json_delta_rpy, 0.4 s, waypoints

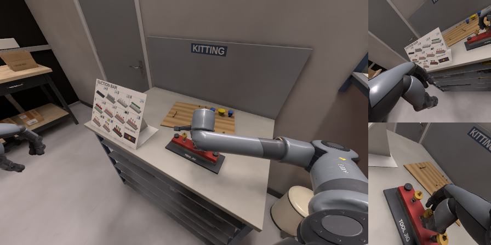R 548 -203 953, 0 0 -100, 95 -32 0, 28, tips 17 24 123, 25 69 125, 6 70 124, -14 43 56. L 450 300 1129, 0 0 -100, -96 29 0, 32, tips 17 -22 124, 26 -71 124, 6 -71 124, -13 -40 67. Base. Head -17 38. Camera 132 -25 1412, 75 -23 -62, -29 -96 0

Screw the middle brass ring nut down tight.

{"right": {"position": {"x": -2.9, "y": -0.7, "z": -0.8}, "rotation": {"roll": 0.4, "pitch": 0.2, "yaw": 49.3}, "grip": 0.32, "thumb": {"thumb_x": -0.3, "thumb_y": -1.1, "thumb_z": 0.3}, "index": {"index_x": 0.0, "index_y": 1.5, "index_z": 0.0}, "middle": {"middle_x": 0.0, "middle_y": -0.6, "middle_z": 0.0}, "ring": {"ring_x": 0.0, "ring_y": -2.5, "ring_z": 5.0}}, "left": {"position": {"x": 0.2, "y": 0.2, "z": 0.2}, "grip": 0.33, "thumb": {"thumb_x": 0.2, "thumb_y": 0.2, "thumb_z": 0.0}, "index": {"index_x": 0.3, "index_y": 0.1, "index_z": 0.0}, "middle": {"middle_x": 0.0, "middle_y": 0.1, "middle_z": -0.1}, "ring": {"ring_x": -0.1, "ring_y": 0.0, "ring_z": -0.8}}}
